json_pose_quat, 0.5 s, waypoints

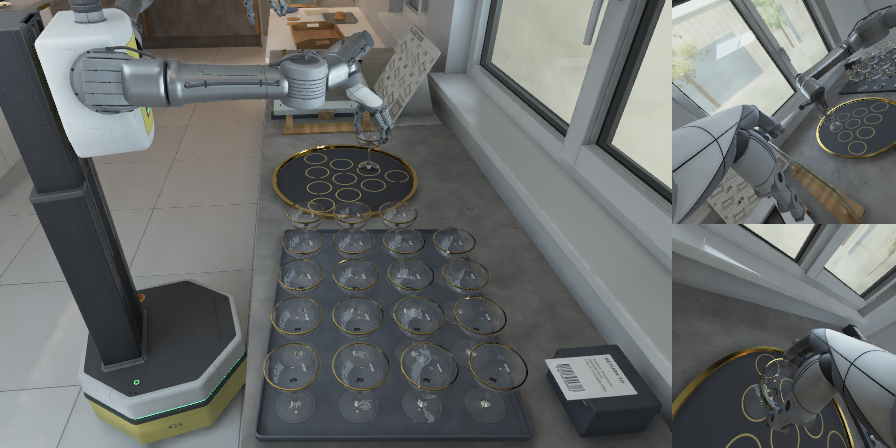R 733 -58 125, 0 0 -100, 59 -81 0, 77, tips 11 5 134, 25 96 136, 7 100 135, -11 99 131. L 517 348 384, 23 -21 -95, -71 63 -31, 104, tips 9 10 133, 25 -112 135, 6 -113 135, -11 -113 131. Base. Camera 227 -1237 704, 26 77 -58, 95 -32 0
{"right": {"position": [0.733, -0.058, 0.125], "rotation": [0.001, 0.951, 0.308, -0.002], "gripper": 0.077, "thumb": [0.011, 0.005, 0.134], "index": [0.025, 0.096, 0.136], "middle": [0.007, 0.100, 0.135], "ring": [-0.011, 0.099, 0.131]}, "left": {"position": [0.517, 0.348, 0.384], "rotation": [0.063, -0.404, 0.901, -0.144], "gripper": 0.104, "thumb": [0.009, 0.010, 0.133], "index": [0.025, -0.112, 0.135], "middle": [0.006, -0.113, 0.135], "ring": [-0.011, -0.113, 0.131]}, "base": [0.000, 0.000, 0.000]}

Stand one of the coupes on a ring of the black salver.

{"right": {"position": [0.733, -0.058, 0.121], "rotation": [-0.001, 0.951, 0.309, 0.002], "gripper": 0.062, "thumb": [0.009, 0.017, 0.134], "index": [0.025, 0.091, 0.136], "middle": [0.007, 0.096, 0.135], "ring": [-0.011, 0.096, 0.131]}, "left": {"middle": [0.007, -0.113, 0.135]}}
